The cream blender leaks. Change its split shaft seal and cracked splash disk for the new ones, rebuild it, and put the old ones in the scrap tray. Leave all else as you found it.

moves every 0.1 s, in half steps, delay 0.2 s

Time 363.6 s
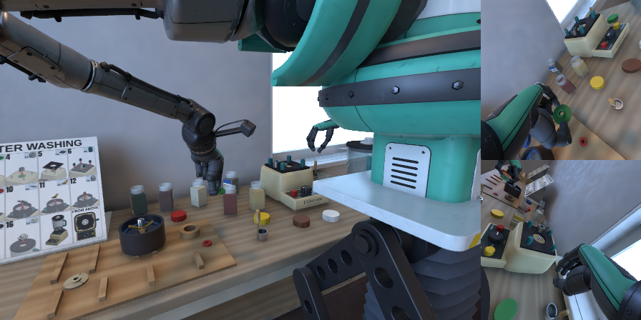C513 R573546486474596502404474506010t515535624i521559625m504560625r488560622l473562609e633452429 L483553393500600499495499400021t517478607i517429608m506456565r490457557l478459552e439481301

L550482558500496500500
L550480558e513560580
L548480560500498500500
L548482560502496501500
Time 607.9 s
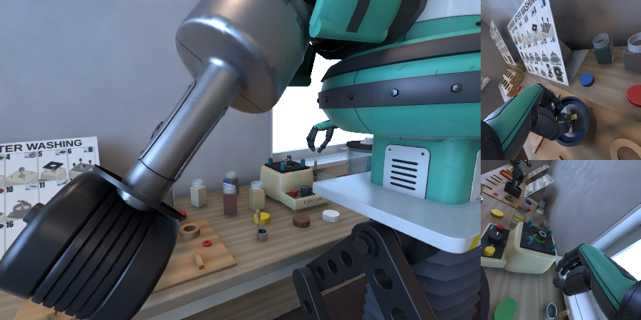C513 R573546486474596502404474506010t515535624i521559625m504560625r488560622l473562609e633452429 L434565380499600500598501482014t515474624i515432626m506457573r490460566l479461559e468524289

L502498501500544500500
L499498502500544500500e481458468
L499498502500544500500
L498498499500546500500
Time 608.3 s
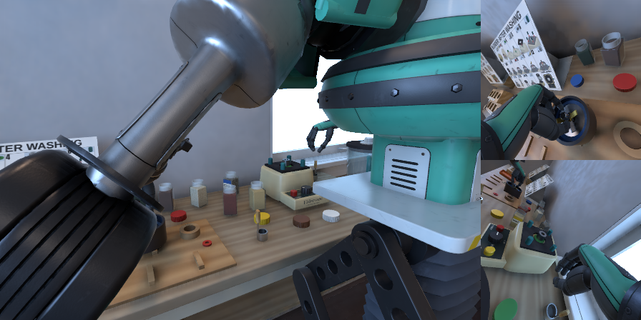C513 R573546486474596502404474506010t515535624i521559625m504560625r488560622l473562609e633452429 L434565380499600500588500453015t515474624i515432626m506456574r490460566l479461560e465517282

L498500499500544500500
L498500499501544498500
L500498500501544498500
L501498498500544500500
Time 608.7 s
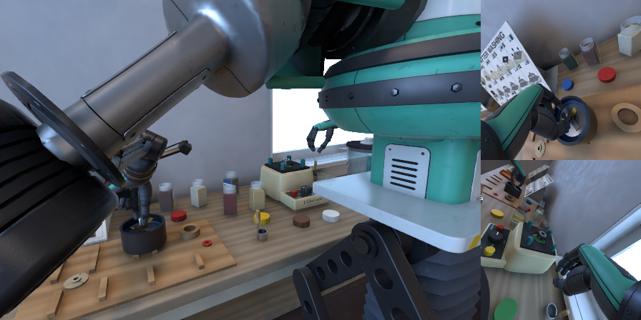C513 R573546486474596502404474506010t515535624i521559625m504560625r488560622l473562609e633452429 L434565380499600499569500428015t515474624i515432626m506456574r490460566l479461560e462509278

L501500498500544500500
L500500500500544500500
L499498502500546500500
L500498500500546500500
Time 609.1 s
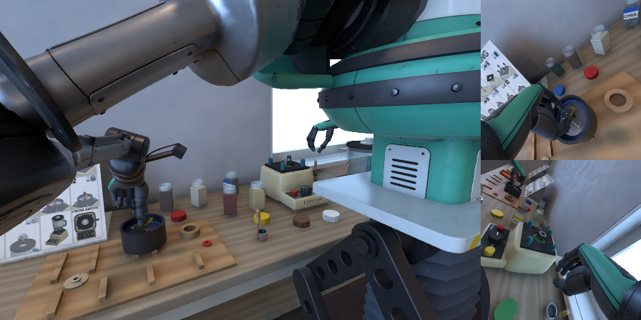C513 R573546486474596502404474506010t515535624i521559625m504560625r488560622l473562609e633452429 L434565380499600500544500410015t515474624i515432626m506456574r490460566l479461560e458501276

L500498500500544500500
L500500500498542499500
L500498500498536499500e488490511
L500498500501526498500e498506506
